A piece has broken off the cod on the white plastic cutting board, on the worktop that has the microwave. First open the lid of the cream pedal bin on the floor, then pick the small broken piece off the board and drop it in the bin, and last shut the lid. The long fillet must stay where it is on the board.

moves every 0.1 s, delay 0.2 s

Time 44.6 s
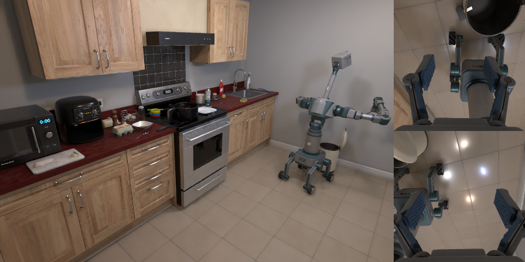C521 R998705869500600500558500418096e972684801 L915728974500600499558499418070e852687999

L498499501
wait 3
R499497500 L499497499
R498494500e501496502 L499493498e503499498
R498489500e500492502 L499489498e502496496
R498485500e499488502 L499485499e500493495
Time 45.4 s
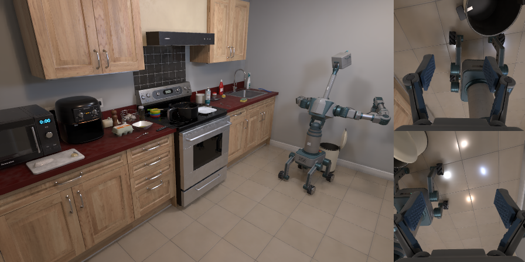C521 R998704869500600500558500418096e971683801 L915728974500600499558499418070e852687999

R498482500500500499500e498485503 L499482500501500499500e499489495
R498479500e498483503 L498480500e498485495
R499476500e498481503 L499477500e498482495
R499474500e498479504 L499474500e499481494
R498472500e498478504 L499472500e499479494
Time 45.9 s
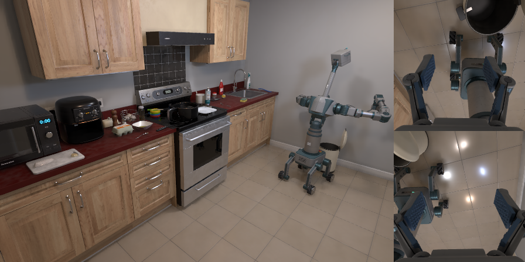C521 R998696869501600500558500418096e970676801 L915720974501600500558500418070e851682999

R498474500e498478504 L499474500e498479495
R499476500e498480504 L499477500e498480495
R499477500e498480503 L499478500e498480495
R499477500e498480503 L499478500e498480495
R498477500e498480503 L498478500e498481495
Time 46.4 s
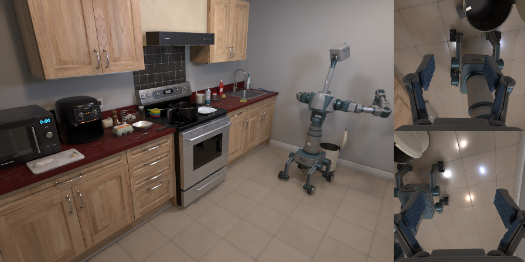C521 R998683869501600500558500418096e969663803 L915706974501600500558500418070e849670999

R499476501e498480503 L498477500e498480495
R499476501e498479503 L499476500e499479495
R498477500e498479503 L499477500e499479496
R498478500e498481503 L499478500e499480496
R499479500e498481503 L499480500e499482496
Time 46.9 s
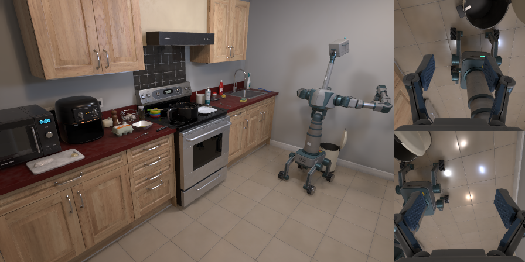C521 R998670869501600500558500418096e967649803 L915693974501600500558500418070e848656999

R499477500e499480503 L499479501e499481496
R499477500e499480503 L499478501e499481497
R498480501e499483503 L498481500e499483497
R498481501e499483503 L498481500e499483497
R499480500e499482502 L499480500e500483497
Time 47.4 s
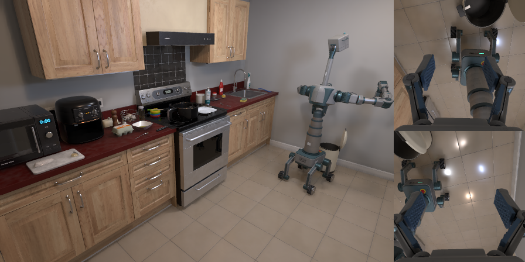C521 R998659869501600500558500418096e966640804 L915683974501600500558500418070e847647999

R499480500e499483503 L499480500e501484497
R498482500e499484503 L499483500e500485497
R498481501e499482503 L499481500e500483497
R499478501e499480503 L498478500e501481497
R499479500e499481503 L498479500e501483497
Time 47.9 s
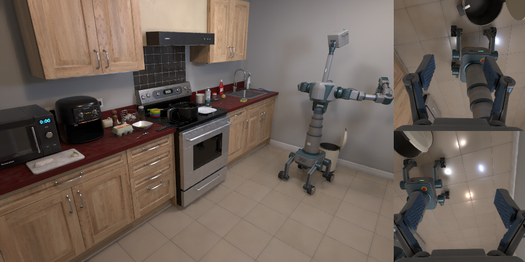C521 R998649869501600500558500418096e965628804 L915673974501600500558500418070e846636999

R498480500e499481503 L499480500499500500500e501483497
R498478500e500480503 L499479500e501482497
R499478500e500480503 L498479500500500500500e501482497
R498478500e500480503 L498479500e501482497
R498477500e500479503 L499478501e501481497
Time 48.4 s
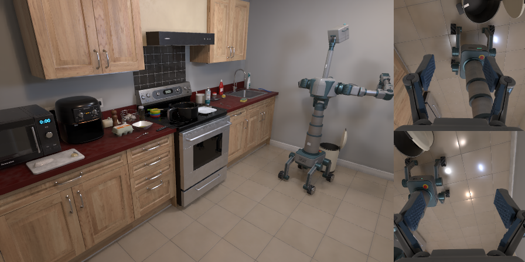C521 R998639869501600500558500418096e965619804 L915663974501600499558499418070e846628999

R499476500500500500500e500478503 L498477501e502481497
R499477501e500478503 L498477500e502482497
R498479501e500479503 L499479500e502483497
R498483500500500500500e500480501 L499483500e501484497
R498486500e500485502 L498487500e501489498
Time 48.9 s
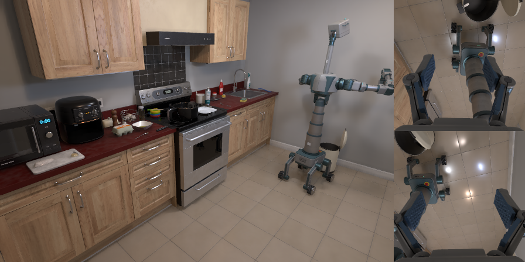C521 R998627869500600500558500418096e964605805 L915650974500600500558499418070e845616999

R498490500e501491503 L498491500e502496498
Re501496503 L499494500
R499496501
hold
hold
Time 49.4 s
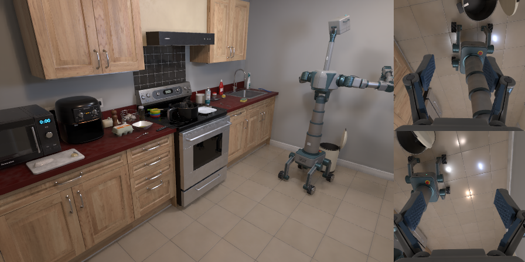C521 R998622869500600500558500418096e964600804 L915646974501600500558499418070e845613999

L498498500
hold
B499501501
B496502505
B492505511
B487508518
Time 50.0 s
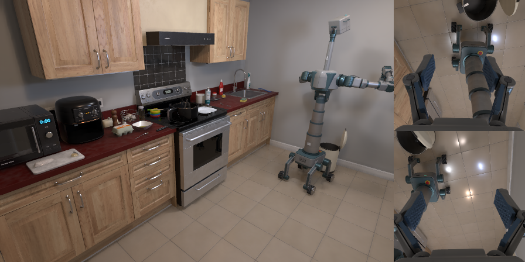C521 R998622869500600500558500419096e964600804 L915646974500600500558499418070e845613999

B483511524
B479513529
B475516535
B470518541
B466519546
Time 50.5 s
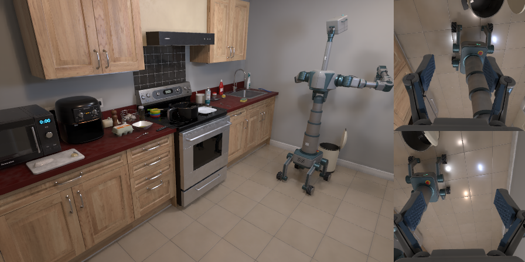C521 R989622880500600500564500423096e960600813 L899646978500600500564500423070e826613999

R498497498500500500500 L498498499500500500500 B462521551
B459524556
R498498499 B456526560
B452527564
B450528568
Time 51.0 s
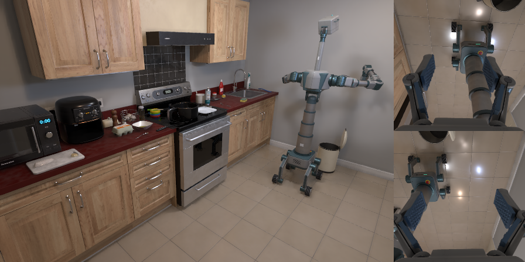C521 R962622906500600500578500438096e944600836 L853646983500600500578500438070e770613995

B446530573
B445530574
B442532578
B440533581
B438533583
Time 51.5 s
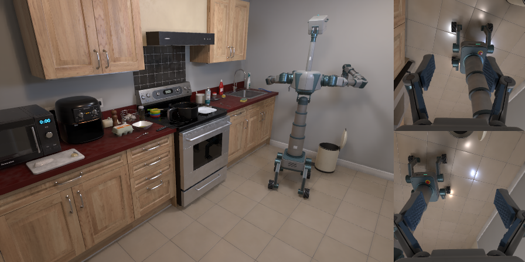C521 R923622928500600500591500458096e925600855 L799646978501600500591499458070e721613972

B437533584
B437534585
B437535585
B437534584
B437534584
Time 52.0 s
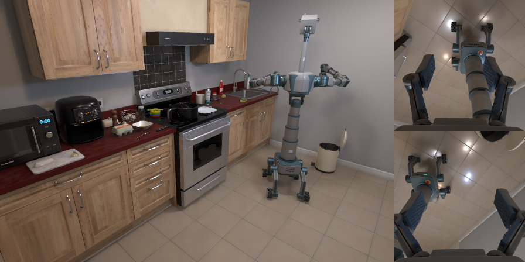C521 R866622942500600499599500488096e891600873 L733646951501600500599499488070e661613921

L502498498 B437534584
B439533583
B440532581
B441532579
B442532577
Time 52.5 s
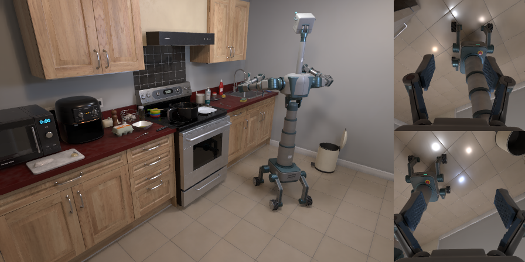C521 R806622937501600500598500520096e852600880 L677646903501600500598499520070e619613853

B446530574
B448529571
B450528567
B453526563
B457524559
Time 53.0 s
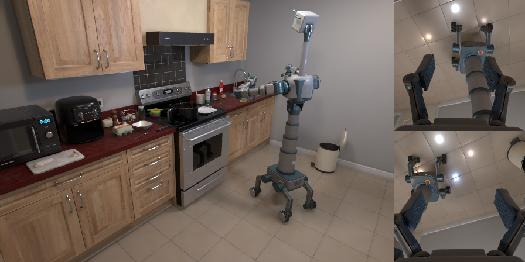C521 R756622917501600500588500547096e817600876 L643646848501600501588499547070e601613783

B460523555
B464521549
B468519544
B471517539
B475515534
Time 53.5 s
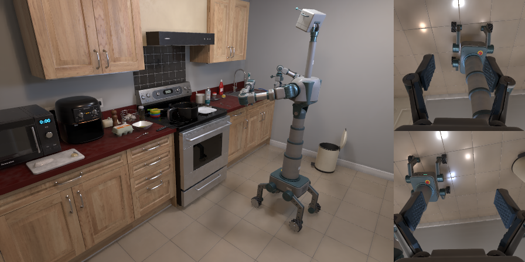C521 R724622893500600500576500565096e792600866 L628646800501600501576499565070e601613729

B480512528
B485510522
B489507516
B493504510
hold
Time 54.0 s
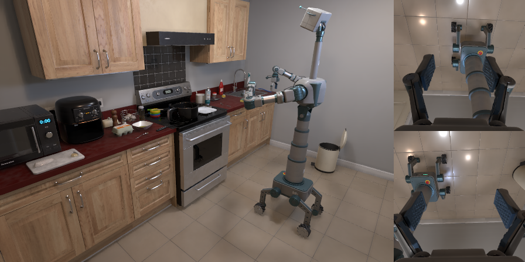C521 R709622876500600500567499574096e780600858 L625646773500600501567499574070e607613699

hold
hold
hold
hold
hold
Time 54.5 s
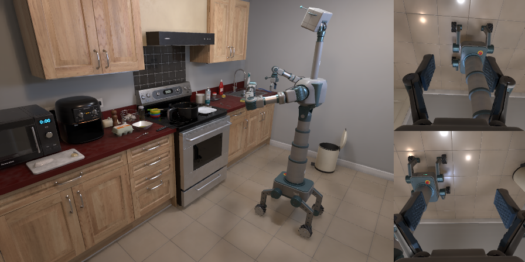C521 R707622875500600500566500575096e778600857 L624646770500600500566499575070e608613695

hold
hold
hold
B500501500
B501504500
B503508500
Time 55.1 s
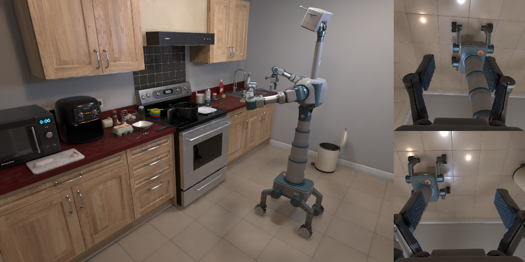C521 R707622875500600500566500575096e778600856 L625646770500600500566500575070e608613694

B504511500
B504515500
B505518500
B506520500
B507523499
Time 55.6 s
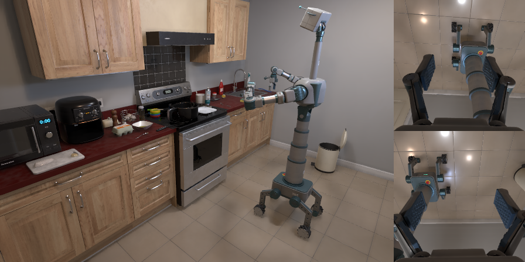C521 R702622872500600500566500575096e771600853 L620646767500600500566500575070e602613690

B508526499
B509530500
B510533500
B511535500
B512538500
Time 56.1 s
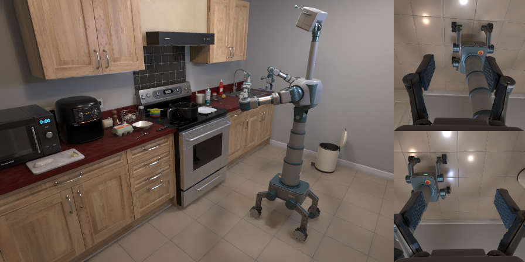C521 R690622864500600500566500575096e758600844 L607646759500600500566500575070e588613682

B512541499
B513543499
B514546500
B515549500
B516551499
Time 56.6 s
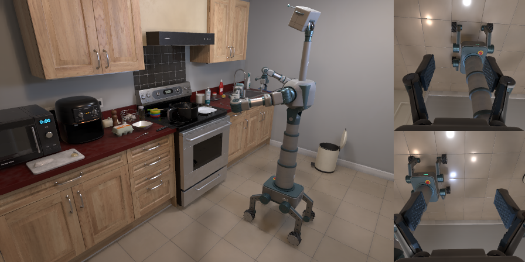C521 R673622853500600500566500575096e743600835 L590646749500600500566500575070e572613672

B516554499
B516555500
B517557500
B519560500
B519562499
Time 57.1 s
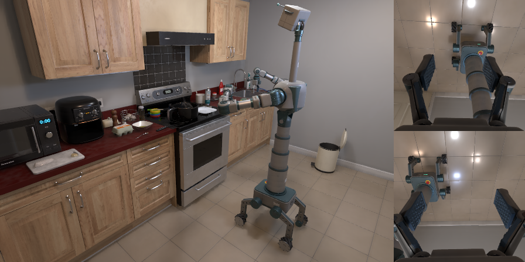C521 R647622838500600500566500575096e718600819 L565646733500600500566500575070e547613657

B519563499
B519564499
B521567500
B521567500
B521568499
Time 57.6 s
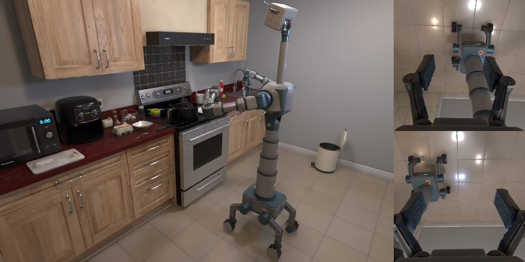C521 R615622818500600500566500575096e682600797 L531646713500600500567500575070e511613635

B521569499
B521571499
B522572499
B522572500
B522573500
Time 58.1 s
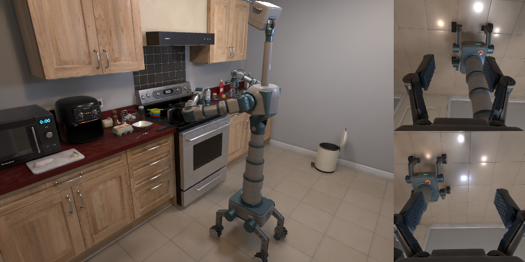C521 R585622799500600500567500575096e655600780 L501645695500600500567500574070e483613619

B522572499
B522572499
B522573499
B522573499
B522573500
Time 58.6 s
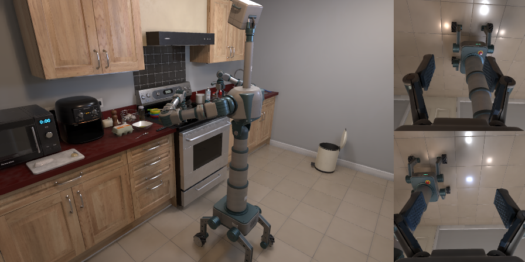C521 R549622778500600500567500574096e620600758 L465646674500600500567499574070e448613598

B522572500
B522572499
B522571499
B521570499
B521570499
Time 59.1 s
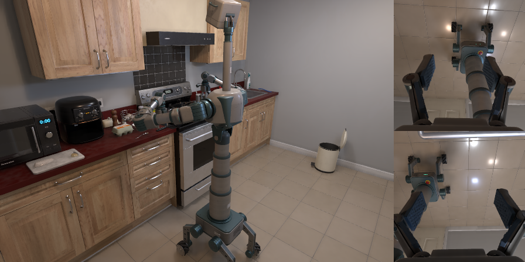C521 R514622756500600500567500574096e584600737 L430646652500600500567499574070e412613577

B521569500
B521567500
B520566499
B519565499
B519564500
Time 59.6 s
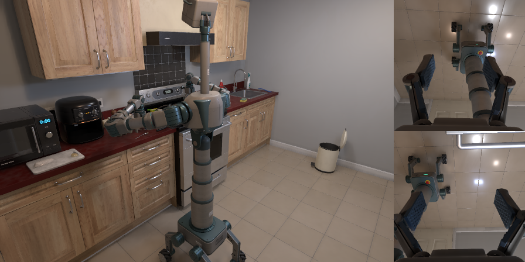C521 R477622734500600500567500574096e545600712 L393646630500600500567499574070e372613553

B519562500
B518559499
B518558499
B517555500
B517554500
